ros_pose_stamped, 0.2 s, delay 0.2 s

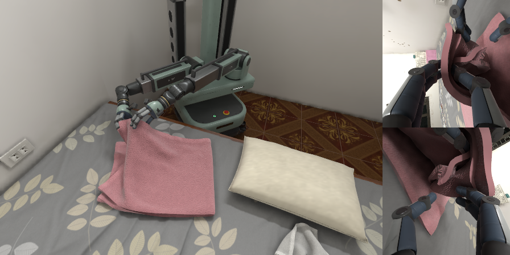R 383 -649 91, 96 -12 -26, 16 -51 85, 36, tips 0 -27 145, 12 26 147, -12 26 146. L 436 -604 167, 33 -91 -25, -8 24 -97, 3, tips 0 14 147, 12 -5 148, -12 -7 148. Camera 1067 -612 775, -63 28 -73, 39 92 1
right_pose: {position: {x: 0.3830, y: -0.6495, z: 0.0906}, orientation: {x: 0.706, y: 0.359, z: 0.505, w: 0.342}}
right_gripper: {position: 0.0358}
right_thumb: {thumb_x: 0.0000, thumb_y: -0.0271, thumb_z: 0.1453}
right_index: {index_x: 0.0115, index_y: 0.0258, index_z: 0.1466}
right_middle: {middle_x: -0.0115, middle_y: 0.0258, middle_z: 0.1463}
left_pose: {position: {x: 0.4362, y: -0.6042, z: 0.1667}, orientation: {x: -0.135, y: 0.780, z: -0.601, w: 0.107}}
left_gripper: {position: 0.0030}
left_thumb: {thumb_x: 0.0000, thumb_y: 0.0136, thumb_z: 0.1468}
left_index: {index_x: 0.0115, index_y: -0.0055, index_z: 0.1476}
left_middle: {middle_x: -0.0115, middle_y: -0.0075, middle_z: 0.1476}

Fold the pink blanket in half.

right_pose: {position: {x: 0.3830, y: -0.6528, z: 0.0991}, orientation: {x: 0.700, y: 0.363, z: 0.507, w: 0.349}}
right_gripper: {position: 0.0361}
right_thumb: {thumb_x: 0.0000, thumb_y: -0.0278, thumb_z: 0.1454}
right_index: {index_x: 0.0115, index_y: 0.0256, index_z: 0.1466}
right_middle: {middle_x: -0.0115, middle_y: 0.0257, middle_z: 0.1463}
left_pose: {position: {x: 0.4359, y: -0.6043, z: 0.1670}, orientation: {x: -0.135, y: 0.780, z: -0.601, w: 0.107}}
left_gripper: {position: 0.0000}
left_thumb: {thumb_x: 0.0000, thumb_y: -0.0185, thumb_z: 0.1282}
left_index: {index_x: 0.0115, index_y: 0.0183, index_z: 0.1341}
left_middle: {middle_x: -0.0115, middle_y: 0.0163, middle_z: 0.1349}
